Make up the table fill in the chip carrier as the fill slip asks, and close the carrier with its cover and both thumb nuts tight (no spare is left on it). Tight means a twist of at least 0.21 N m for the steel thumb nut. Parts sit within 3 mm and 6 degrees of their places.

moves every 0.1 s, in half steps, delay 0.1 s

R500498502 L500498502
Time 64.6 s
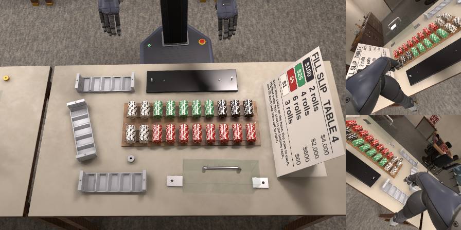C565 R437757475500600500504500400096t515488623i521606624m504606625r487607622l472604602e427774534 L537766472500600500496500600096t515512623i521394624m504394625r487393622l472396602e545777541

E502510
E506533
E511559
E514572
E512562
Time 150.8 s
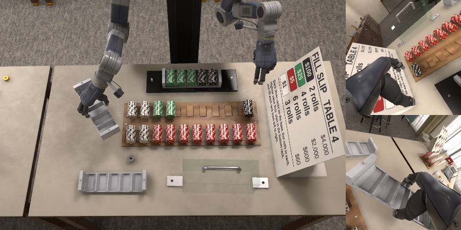C565 R416796401499600500417499445069t515506625i524590626m506590625r490543556l478542551e435782485 L570782427500600500502500600082t515502625i524405625m506405625r490460566l478460559e550783504

R567494540502474500500
R565492540500474498500
R565492540500474498500
R565492540500476500500
R565494540500476500500
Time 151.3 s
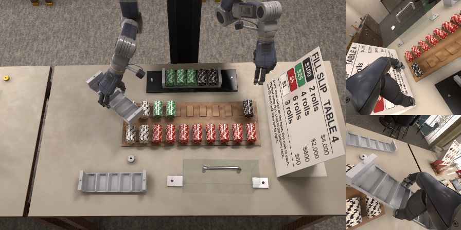C565 R435794412500600500433500426069t515506625i524590626m506590625r490543556l478542551e449784498 L570782427500600500502500600082t515502625i524405625m506405625r490460566l478460559e550783503

R565494540500474500500e559492553
R565494538500476500500e557488553
R565492538500478500500
R567494536500478498500
R567496534500478498500
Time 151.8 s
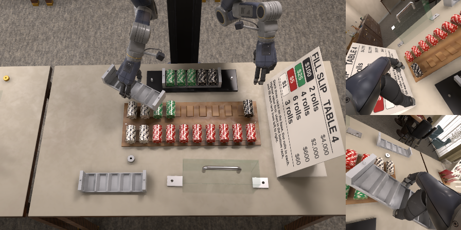C565 R453793422500600500451500413069t515506625i524590626m506590625r490543556l478542551e463781513 L571782427500600500502500600082t515502625i524405625m506405625r490460566l478460559e550783504

R567498534502478500500
R567496532500480500500
R569498530500482500500
R571500530500482500500e503486530
R569502528500484500500
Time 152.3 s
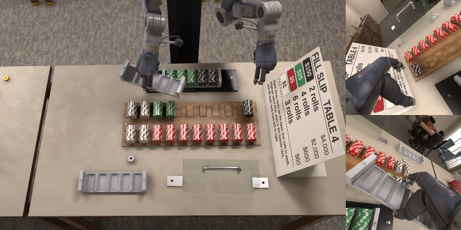C565 R472793430499600500468500405069t515506625i524590626m506590625r490543556l478542551e465777523 L571782427500600500502500600082t515502625i524405625m506405625r490460566l478460559e550783503

R569502528500484498500
R571500528500482498500
R571500526500482500500
R571502526500484500500
R571502528500484500500
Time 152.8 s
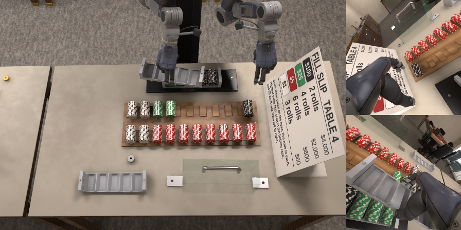C565 R492793437499600500484500401069t515506625i524590626m506590625r490543556l478542551e463776526 L571782427500600500502500600082t515502625i524405625m506405625r490460566l478460559e550783503

R571502528502482498500
R567502526502482498500
R555514523500486500500
R538530517500492500500
R520536512500496498500
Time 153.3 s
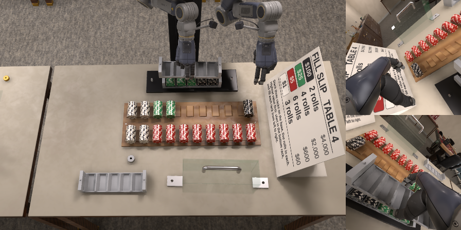C565 R508797443499600500497500400069t515506625i524590626m506590625r490543556l478542551e463776526 L571782427500600500502500600082t515502625i524405625m506405625r490460566l478460559e550783504

R506534506500498498500
R500524502
R498514500
R498506502
hold
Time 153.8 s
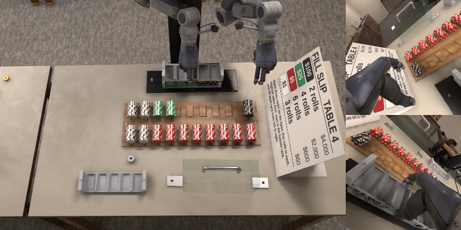C565 R509804443500600500498500400069t515506625i524590626m506590625r490543556l478542551e460776527 L571782427500600500502500600082t515502625i524405625m506405625r490460566l478460559e550783504

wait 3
R498498500
hold
hold
R498498502
R496500502
R498502502
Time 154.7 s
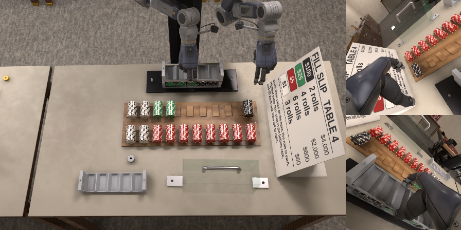C565 R509804443500600500498500400069t515506625i524590626m506590625r490543556l478542551e460776527 L571782427500600500502500600082t515502625i524405625m506405625r490460566l478460559e550783504

R498502504498498500500
R496502504
R496502502
R498502502
R498502502
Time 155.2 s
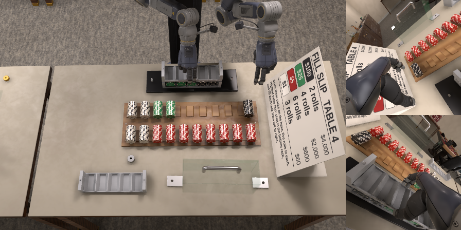C565 R508805444500600500499500400069t515506625i524590626m506590625r490543556l478542551e459776528 L571782428500600500502500600082t515502625i524405625m506405625r490460566l478460559e550783504

hold
R498500502
R498502502
R498502502
R498502502
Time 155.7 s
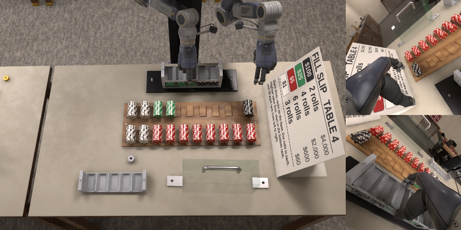C565 R508806444500600499499499400069t515506625i524590626m506590625r490543556l478542551e459776528 L571782427500600500502500600082t515502625i524405625m506405625r490460566l478460559e550783504

hold
R500502502
hold
R498500502
R498502502
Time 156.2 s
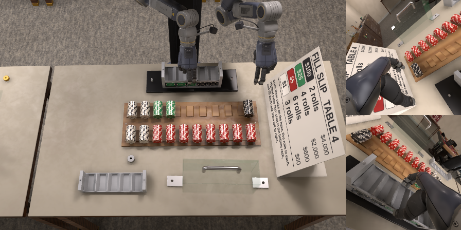C565 R508806444500600500499500400069t515506625i524590626m506590625r490543556l478542551e459775528 L571782427500600500502500600082t515502625i524405625m506405625r490460566l478460559e550783504

hold
R498502502
hold
R500504502
R500506502
R498498502
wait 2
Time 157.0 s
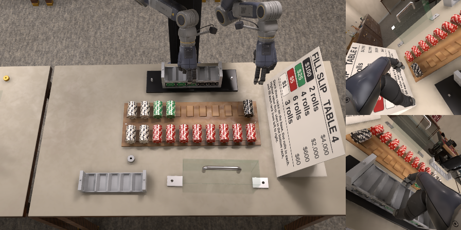C565 R508806444500600500499500400069t515506625i524590626m506590625r490543556l478542551e458775529 L571782428500600500502500600082t515502625i524405625m506405625r490460566l478460559e550783504

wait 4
R500502502
R500506502
R498508502
hold
hold
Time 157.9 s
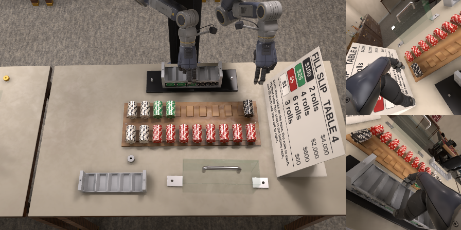C565 R508807444500600499499499400069t515506625i524590626m506590625r490543556l478542551e458775529 L571782428500600500502500600082t515502625i524405625m506405625r490460566l478460559e550783504

hold
R498510502
hold
R498508502
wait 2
R500506502t501517499i500492500m500491499
R500504502t500501500i500500501m500500501
Rt500499500i500502500m500501500
Rt500498500i500503500m500503500
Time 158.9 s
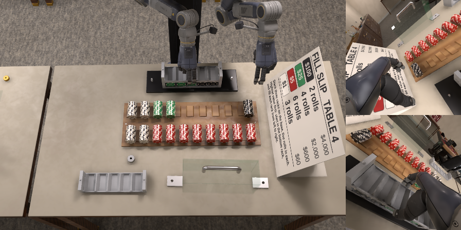C565 R508807444500600499499499400072t515504624i524591626m506591626r490543556l478542551e458775529 L571782428500600500502500600082t515502625i524405625m506405625r490460566l478460559e550783504

Rt500497500i500503500m500503500
Rt500491500i500507500m500508500r500499502l500499501
Rt500490500i500507500r500496504l501497503
Rt500494500i500504500r500499505l500499504
Rm500501500r500499503l500499503
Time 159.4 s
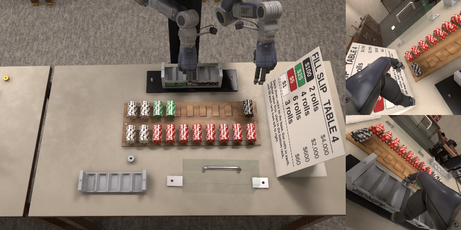C565 R508807444500600500499500400090t514494624i524600626m506599625r490541559l478540553e458775529 L571782428500600500502500600082t515502625i524405625m506405625r490460566l478460559e550783503

Ri500499500r500501505l500501504
R498498500l501499504
R498492500l501499504 L494500498
R498482502r500500502 L490502494
R500470502 L484502488
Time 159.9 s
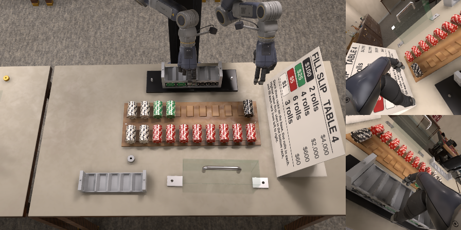C565 R508806444500600500499500400090t514494624i524599626m506599625r490541564l479539559e459775528 L570782427500600500502500600082t515502625i524405625m506405625r490460566l478460559e551783504

R500458502r500499501 L476504483
R498446500r500499501 L469506477
R494438498 L463506471
R480438490 L457506469
R464446481 L453508467
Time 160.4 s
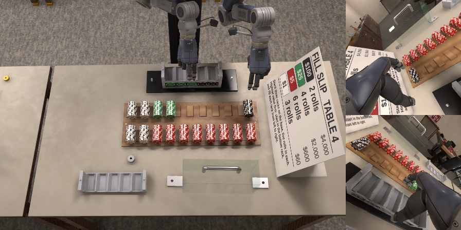C565 R507792444500600499499499400090t514494624i524599626m506599625r490540566l479539559e464776525 L562784421500600500502500600082t515502625i524405625m506405625r490460566l478460559e553784502

R445468471500502500500 L449508469
R431488464500504500500 L445508473
R425496462 L443506477
R423496464500504500500 L442506481
R425496466 L442506487
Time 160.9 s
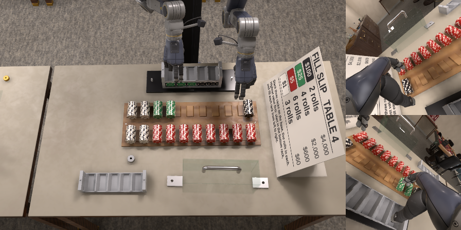C565 R491786434500600500497500400090t514494624i524599626m506599625r490540566l479539559e464778520 L548786413500600500502500600082t515502625i524405625m506405625r490460566l478460559e555784497

R425496466498504500500 L442506491
R425496464 L440506495
R427496462500504500500 L440508497
R427498462 L440506497
R425498464500504500500 L440506497
